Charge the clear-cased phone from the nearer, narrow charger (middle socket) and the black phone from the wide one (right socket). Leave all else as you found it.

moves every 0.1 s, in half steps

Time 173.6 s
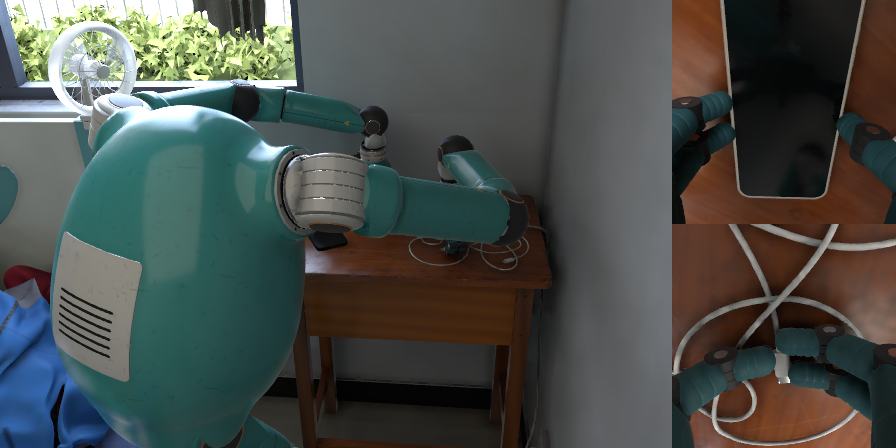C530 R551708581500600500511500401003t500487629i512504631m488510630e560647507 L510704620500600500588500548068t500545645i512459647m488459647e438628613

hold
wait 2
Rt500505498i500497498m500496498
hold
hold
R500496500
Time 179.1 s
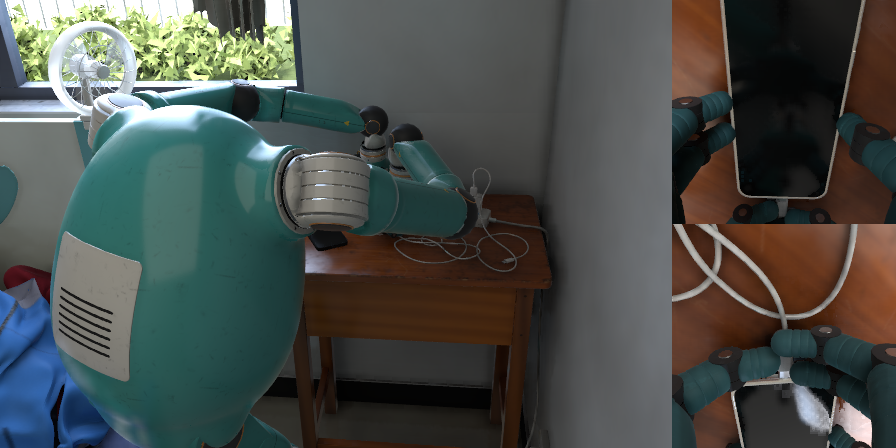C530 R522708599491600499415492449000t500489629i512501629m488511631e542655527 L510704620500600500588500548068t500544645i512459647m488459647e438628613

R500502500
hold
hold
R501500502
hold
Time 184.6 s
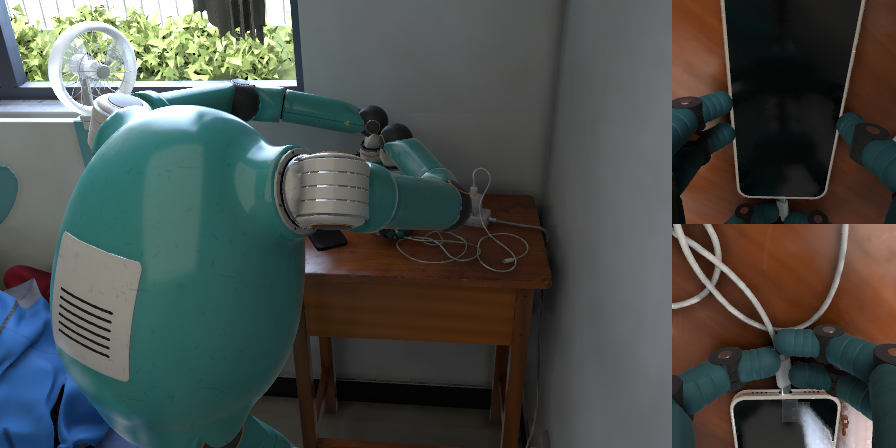C530 R523708597502600491415497448000t500489628i512503630m488510629e540653530 L510704620500600500588500547068t500544645i512459647m488459647e438628613

Ri500489493 L499502502
Rt500513492m500488494 L497502505
Rt500511493i500491494m500490495 L495502510
R500502500t500503497i500500497m500497497 L492502515
Rt500494501i500511500m500505500 L492502515
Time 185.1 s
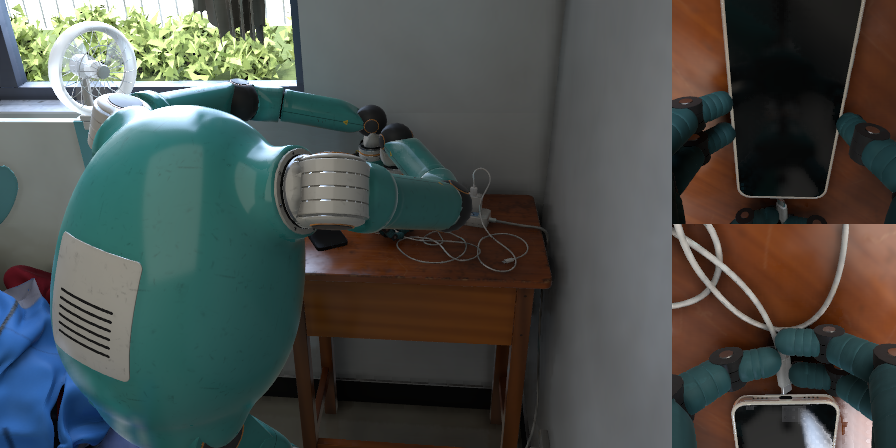C530 R523708597501600491415497448000t500490628i512503631m488510630e540653530 L509704621500600500588500547068t500544645i512459647m488459647e437628613

Rt500491502i500515500m500508501 L493502511
R500500500t500490503i500514501m500509502 L496502507
R500496500t500494501i500508500m500506501
R501494502504500501500t500498500i500503500m500502500
R501496504516498504500
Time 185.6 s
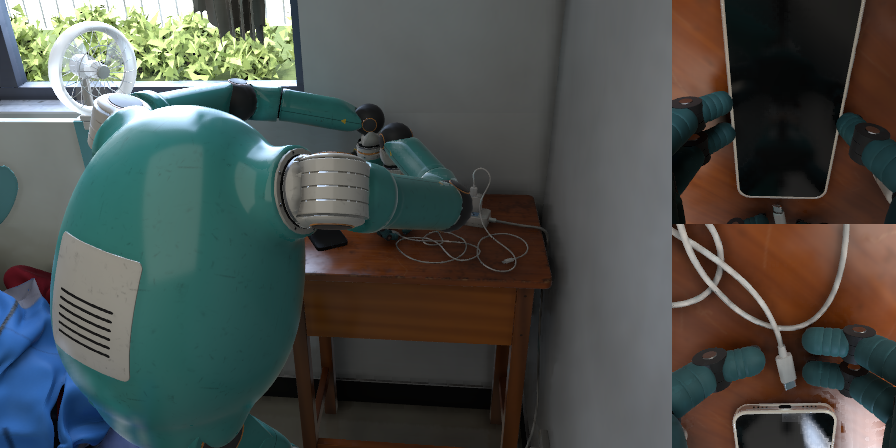C530 R523708598501600492415497448022t500480630i512519630m488519631e541653530 L508704623500600500588500547068t500544645i512459647m488459647e436628614

R501498502518496503500
hold
hold
L498502501498500501500
hold
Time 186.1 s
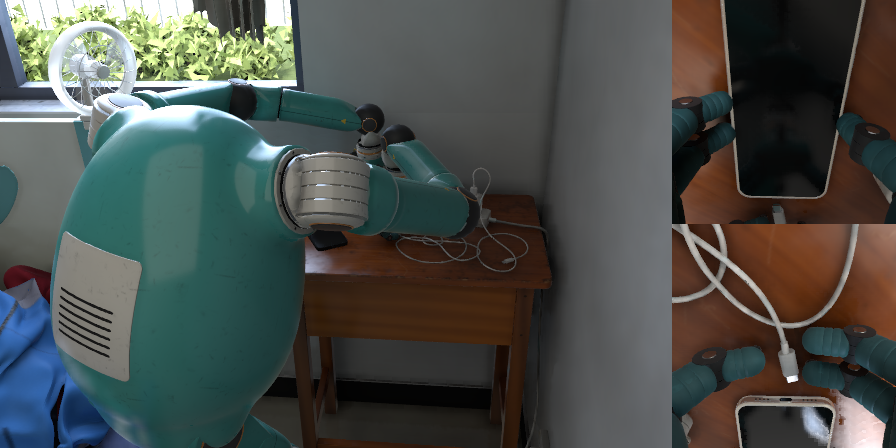C530 R523707598500600500416500446022t500480630i512519630m488519631e543654526 L508704623500600500588500547068t500544645i512459647m488459647e436628614

hold
hold
hold
L500502500
R500502500500492500500
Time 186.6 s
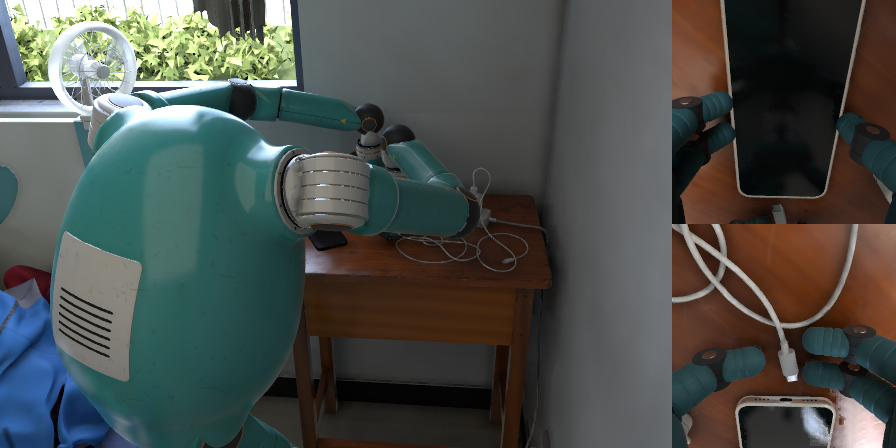C530 R523707598500600500416500446022t500480630i512519630m488519631e543654526 L508704623500600500588500547068t500544645i512459647m488459647e436628614

R496504501500474500500
R496504501500472500500
R499502502500486500500
hold
hold
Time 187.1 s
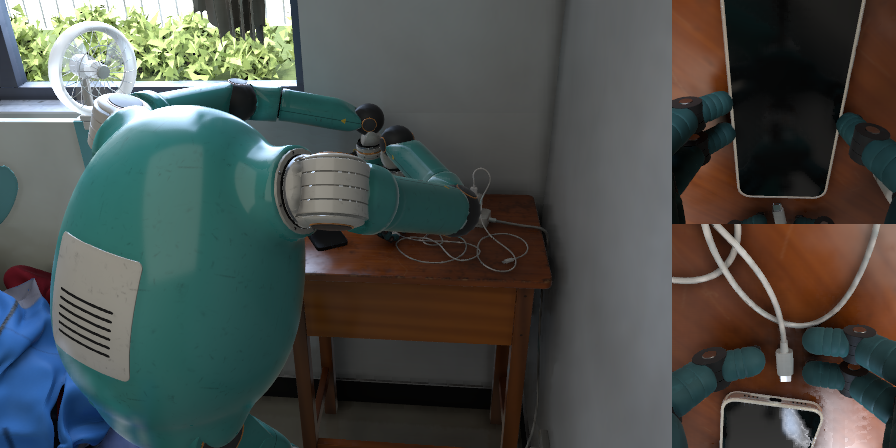C530 R523708598500600500425500434022t500480630i512519630m488519631e543653527 L508704623500600500588500547068t500544645i512459647m488459647e436628614

hold
Rt500506500i500495500m500495500
hold
Rt500506500i500495500m500495500
Ri500495500m500495500
Rt500503500i500495500m500495500
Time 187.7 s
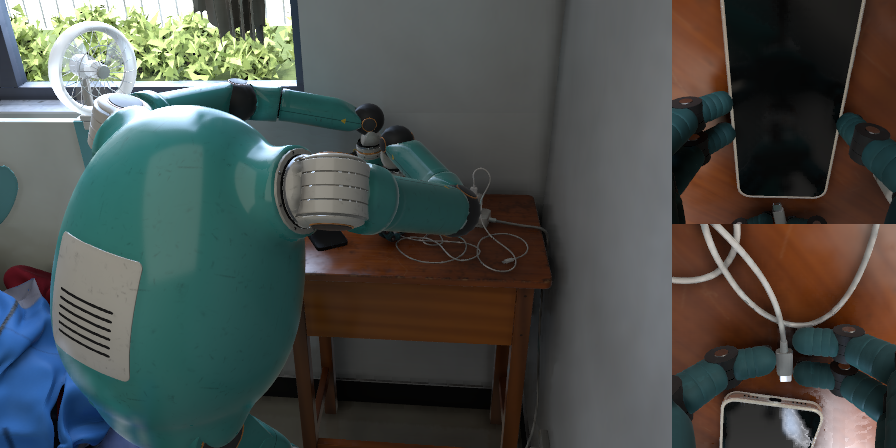C530 R523708598500600500425500434009t500487630i512512630m488512631e543653527 L508704623500600500588500547068t500544645i512459647m488459647e436628614

Rt500503500i500495500m500495500
Rt500504500i500495500m500495500
Rt500499500i500495500m500500499
Rt500500499i500498500m500499499
Rt500503498i500499499m500497498
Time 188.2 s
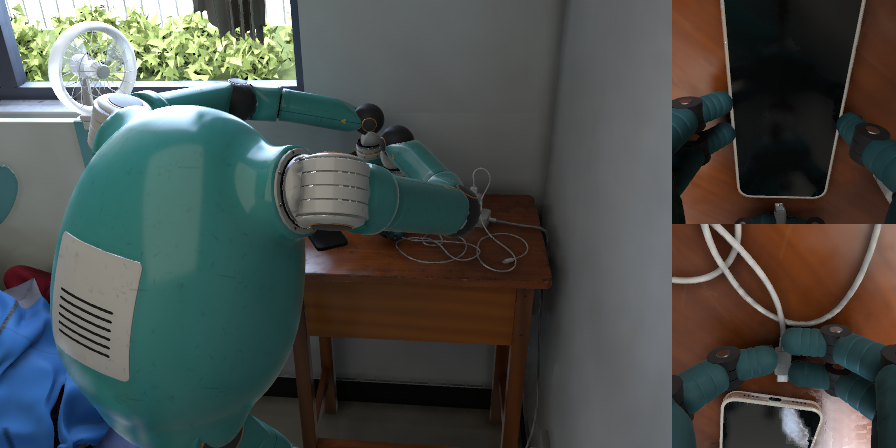C530 R522708598500600500425500434004t500488630i512507631m488510631e543653527 L508704623500600500588500547068t500544645i512459647m488459647e436628614

Rt500504498i500499499m500496499
Rt500505498
Rt500505497i500498499m500495498
Rt500505497i500498499
hold
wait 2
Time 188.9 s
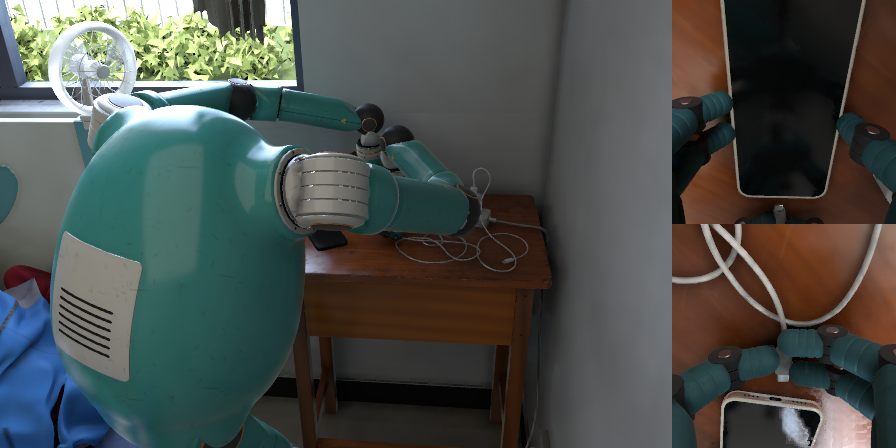C530 R523708598500600500425500434002t500488630i512505629m488510631e543653527 L508704623500600500588500547068t500544645i512459647m488459647e436628614

hold
R500496500501502502500
R498494501499506502500
R495494506500518506500
R493496511499528511500
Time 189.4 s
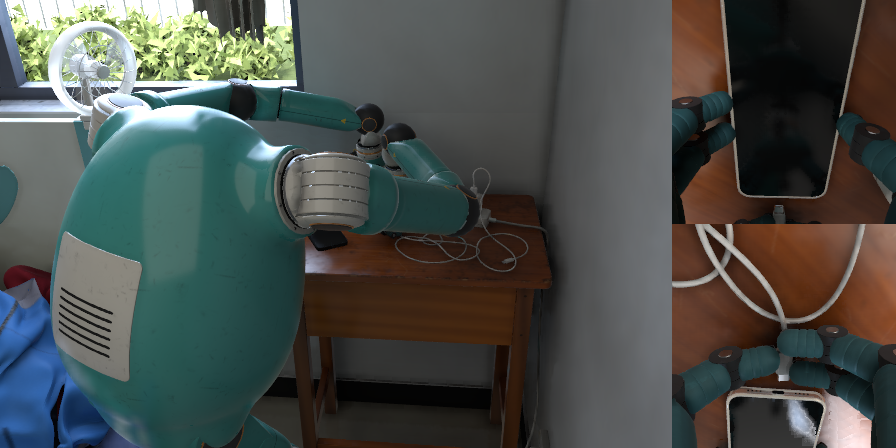C530 R522707599496600500419497442002t500489630i512505629m488510631e543653527 L508704623500600500588500547068t500544645i512459647m488459647e436628614

R495502510498522509500
R497504509499514504500
hold
R499500502
hold
hold
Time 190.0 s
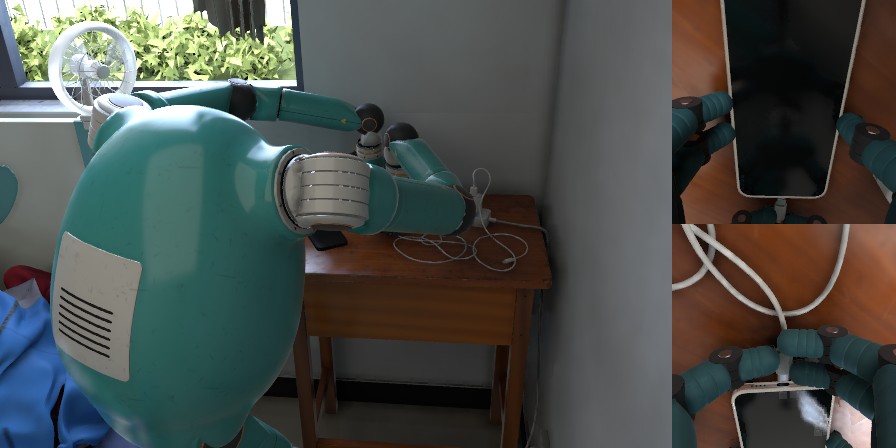C530 R521707600493600500414494449002t500489630i512505629m488510632e542654528 L508704623500600500588500547068t500544645i512459647m488459647e436628614

R501502504499492502500
R500502506497488505500
R498500507497492505500
R499500504499496502500
R501500502
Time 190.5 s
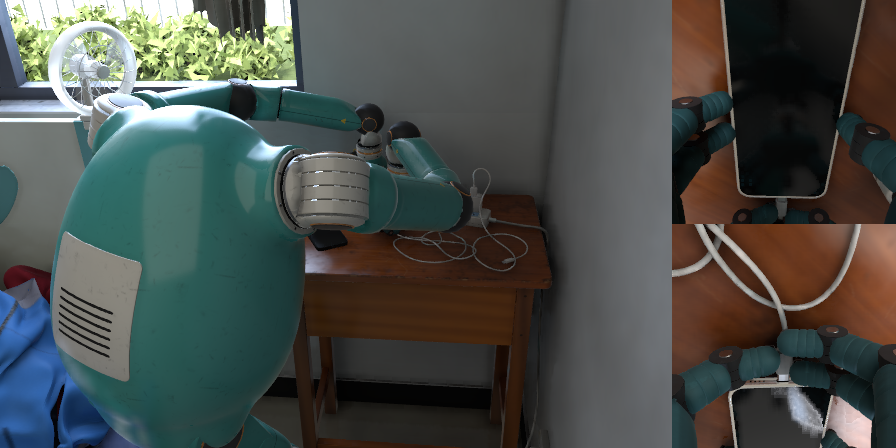C530 R521707602490599498418490444002t500489630i512505629m488511632e541653530 L508704623500600500588500547068t500544645i512459647m488459647e436628614

R499500502m500493497
hold
R499500504
R497502505
hold
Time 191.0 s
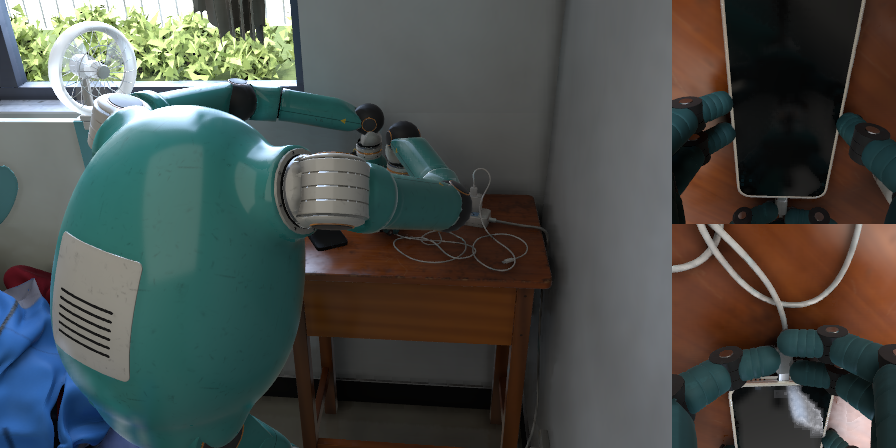C530 R520707602490599498418491444001t500489629i512505629m488511632e540653530 L508704623500600500588500547068t500544645i512459647m488459647e436628614

R499500502
hold
hold
hold
R498500501t500504498m500492495
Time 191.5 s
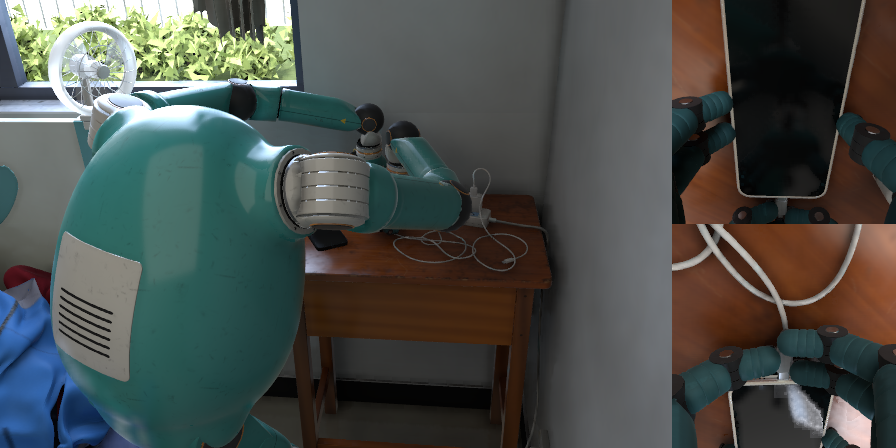C530 R520707602490599498418491444001t500489629i512505629m488511632e540653530 L508704623500600500588500547068t500544645i512459647m488459647e436628614

hold
Lt500469494i500524495m500527494
hold
hold
hold
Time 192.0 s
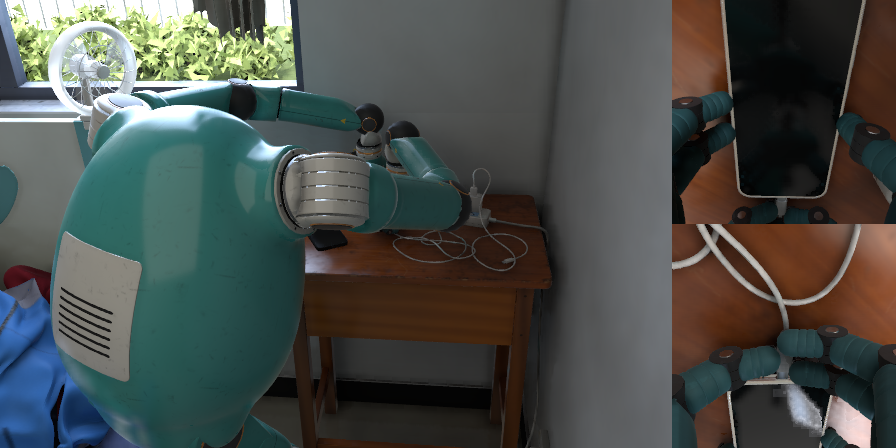C530 R520707602490599498418491444001t500489630i512505629m488510632e540653530 L508704623500600500588500547068t500544645i512459646m488459646e436628614

hold
hold
hold
hold
hold
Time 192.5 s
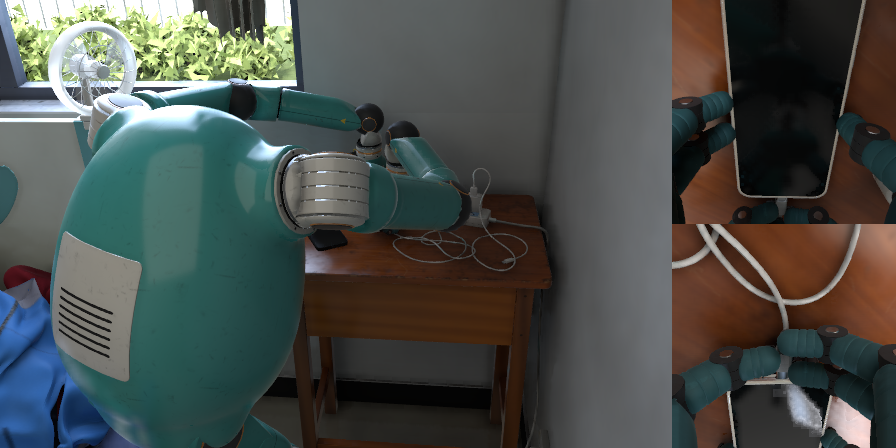C530 R520707602490599498418491444001t500489630i512505629m488510631e540653530 L508704623500600500588500547068t500544645i512459646m488459646e436628614

hold
Rt500502499m500496498
Rt500501500m500499500
Rt500499500i500501500m500501500
Rt500497500i500503500m500503500
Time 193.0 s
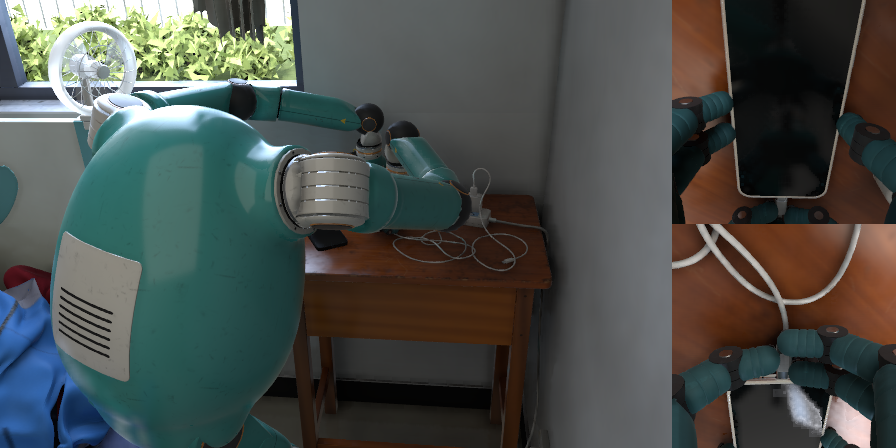C530 R520707602490599498418491444002t500488630i512505629m488510631e540653530 L508704623500600500588500547068t500544645i512459646m488459646e436628614

Rt500496500i500504500m500504500
Rt500494500i500509501m500506500
Rt500494500i500511501m500507500
Rm500505499
Ri500506501
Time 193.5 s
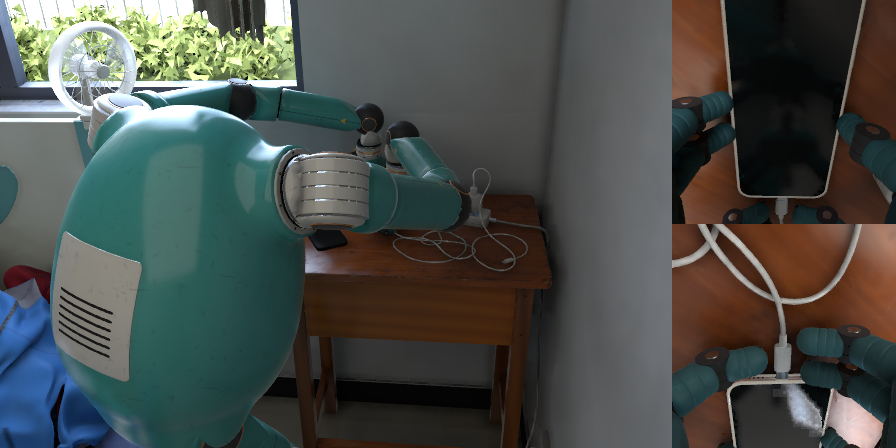C530 R520707602490599498418491444019t500481630i512516630m488518631e540653530 L508704623500600500588500547068t500544645i512459646m488459646e436628614

hold
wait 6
R502502499499502498500
R503502497501504496500
R503502495502506491500
R504502493501506489500
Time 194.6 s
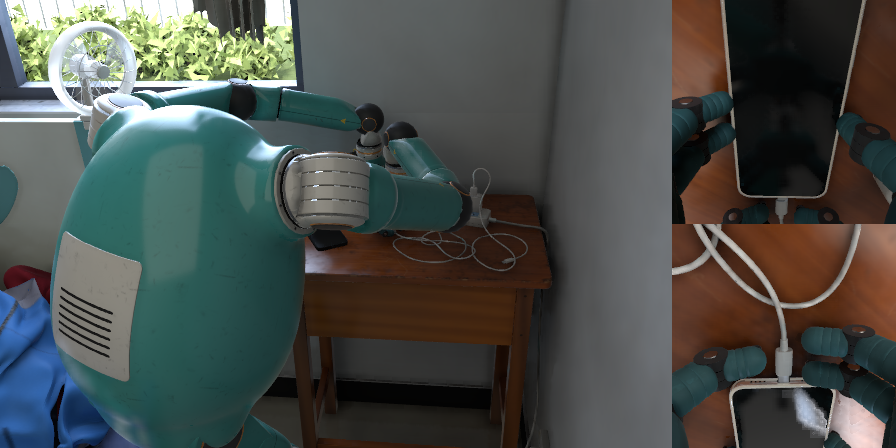C530 R521708602494600499416494446021t500481630i512518631m488518630e540653530 L508704623500600500588500547068t500544645i512459646m488459646e436628614

R502502493502506491500
hold
R502502499499500498500
hold
hold
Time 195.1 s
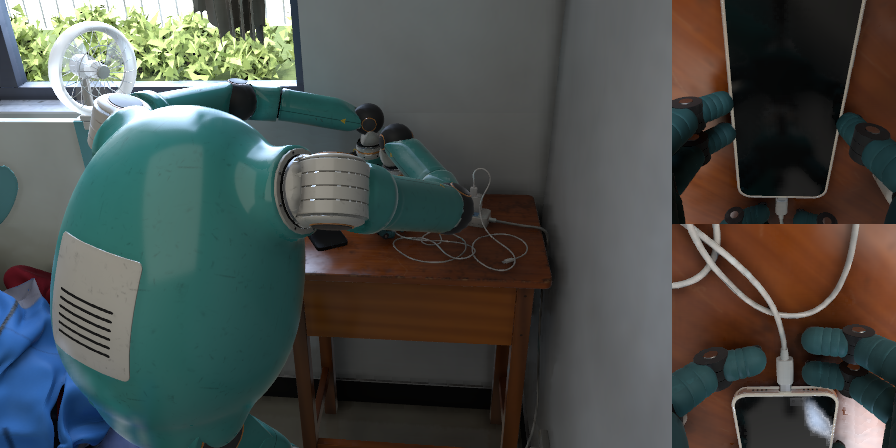C530 R521708601498600499414498448021t500481630i512518631m488518630e541653529 L508704623500600500588500547068t500544645i512459646m488459646e436628614

R498504501
R498506501
hold
hold
Rt500507500i500495500m500495500
hold
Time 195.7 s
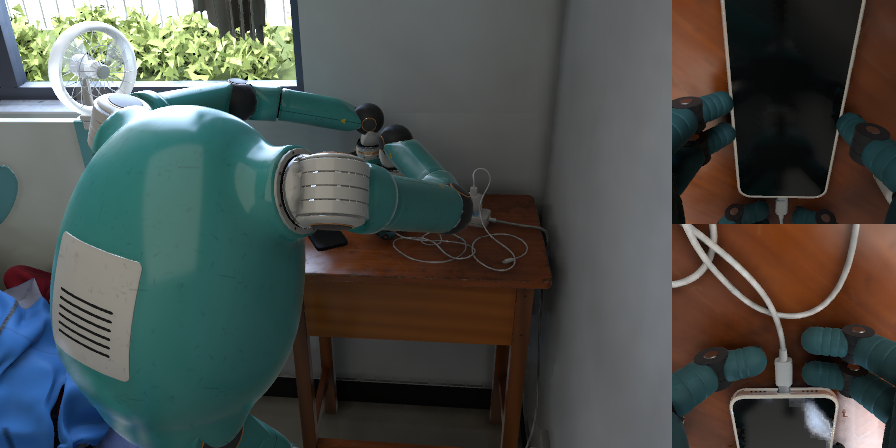C530 R521709601498600499414498448019t500482630i512518631m488518630e541654529 L508704623500600500588500547068t500544645i512459646m488460646e436628614

Ri500495500m500495500
Rt500503500i500495500m500495500
Rt500502500i500495500m500495500
R500502500t500499500i500495500m500495500
Rt500498500i500495500m500501500
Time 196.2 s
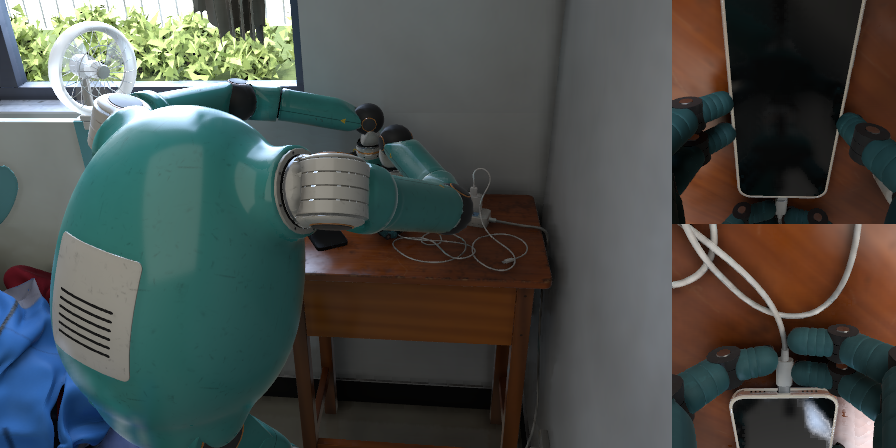C530 R521709601498600499415498448006t500487630i512510631m488511631e541654529 L508704623500600500588500547068t500544645i512459646m488460646e436628614

Ri500495500
R502502501t500501499i500499499m500498499
Rt500505498i500498498m500495498
Rt500508496i500496497m500492497
Rt500507497
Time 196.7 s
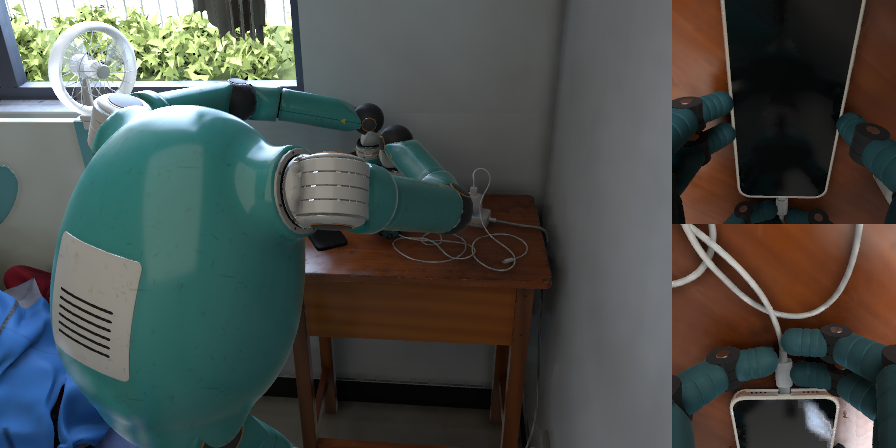C530 R521709601498600499414498448003t500488629i512507630m488511630e541654529 L508704623500600500588500547068t500544645i512459646m488460646e436628614

Rt500503499i500498499m500495499
Ri500499499
hold
Rt500506497i500496498m500493497
R499500502t500510494i500493496m500490495
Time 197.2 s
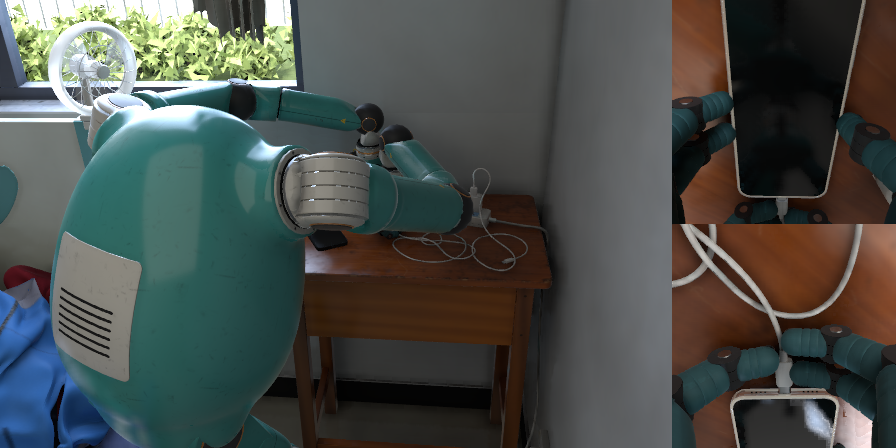C530 R521709601498600499415498448003t500488629i512506630m488511631e541654529 L508704623500600500588499547068t500544645i512459646m488460646e436628614

R499500504t500513492i500490494m500487493 L501504498
R497500505t500514491i500489494m500486492
R495500506500502500500t500515490i500489493m500484491 L503502495
R495500506500504500500
R494500508t500515490
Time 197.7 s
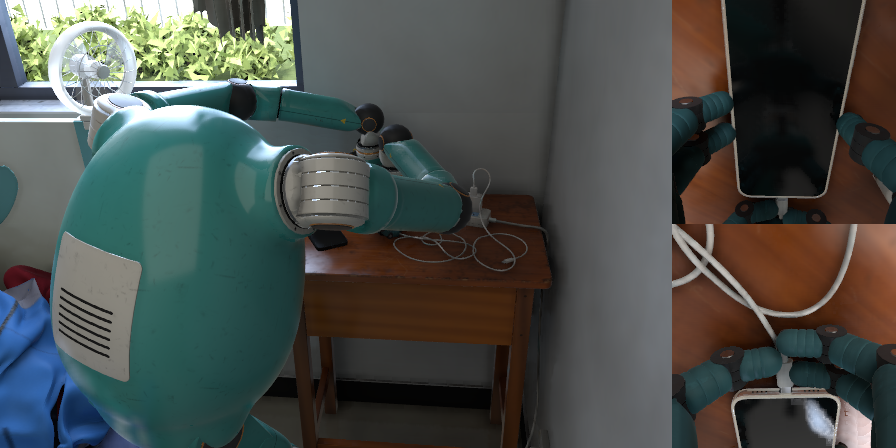C530 R521709601498600499414498450000t500490628i512504629m488510631e540653530 L508704623500600500588499548068t500544645i512459646m488460646e436628614

R494502508502498499500 L504504493
R496502507502494499500
R496500507501490502500i500489493
hold
R494498508500502500500
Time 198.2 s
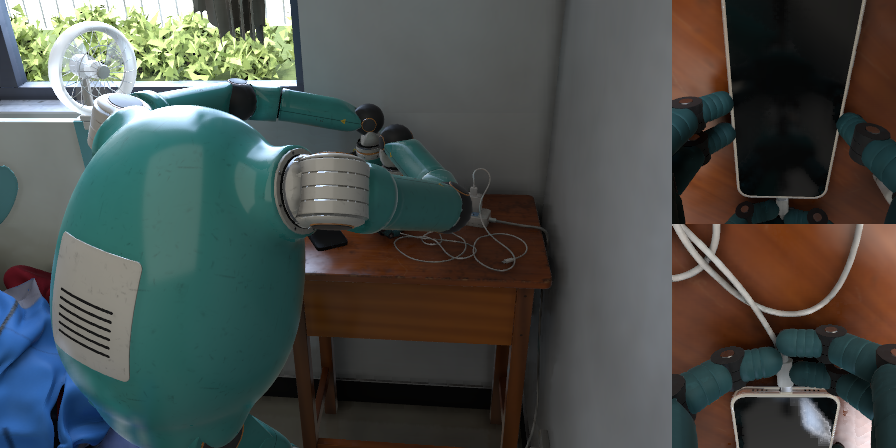C530 R521709601498600499416498446000t500490628i512504629m488510631e540653530 L508704623500600501588499548068t500544645i512459646m488459646e436628614

R492498507500510500500
R491500505500514500500
R491502505
R494502508500494500500
R495502510501486502500
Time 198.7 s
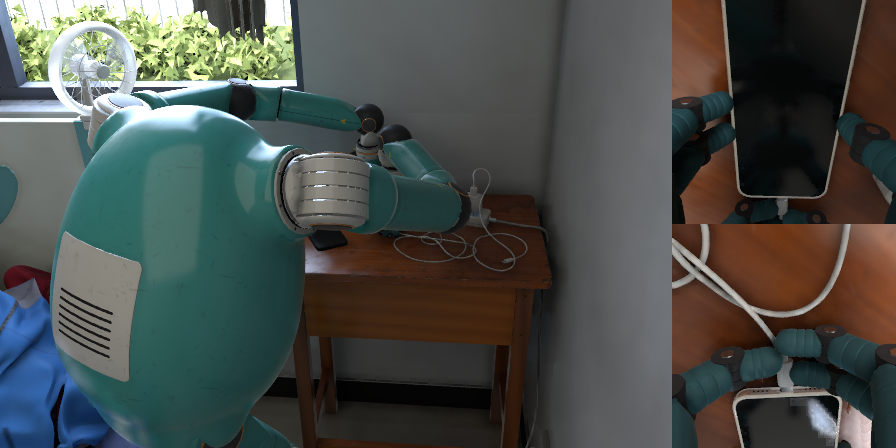C530 R521709601499600499412498452000t500490628i512504629m488511631e540653530 L508704623500600501588499548068t500544645i512459646m488459646e436628614

R497500509502484501500
hold
R492498507500504500500
R489496505500512500500
R489500505500514500500
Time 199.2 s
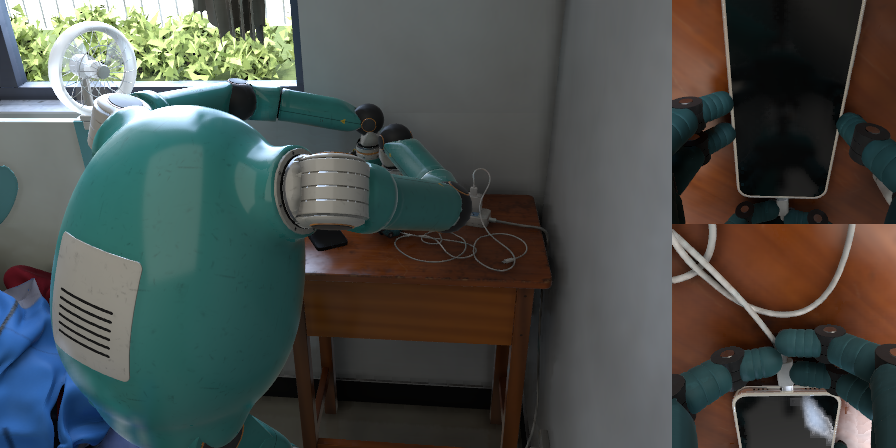C530 R521708602499600499414498449000t500490628i512503629m488510631e540653530 L508704623500600501588499548068t500544645i512459646m488459646e436628614

R492502507
R494504508501496502500
R495502510501490502500
R494500508
hold
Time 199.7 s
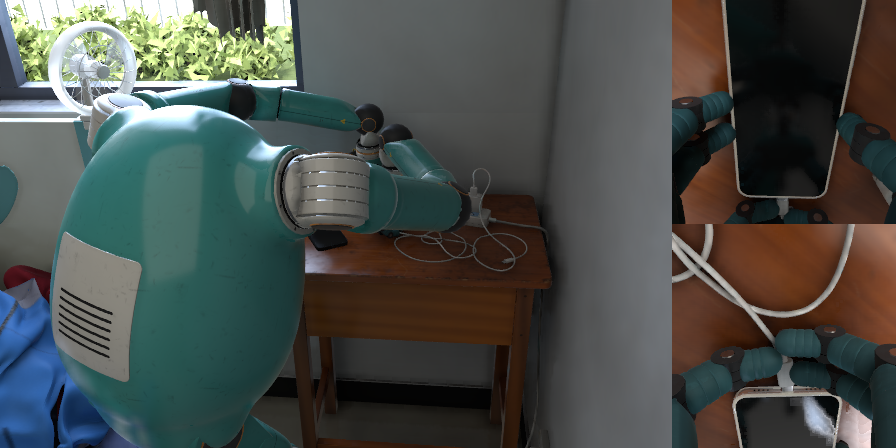C530 R521709602498600499414498449000t500490628i512503629m488511631e540653530 L508704623500600501588499548068t500544645i512459646m488459646e436628614

hold
hold
hold
hold
hold
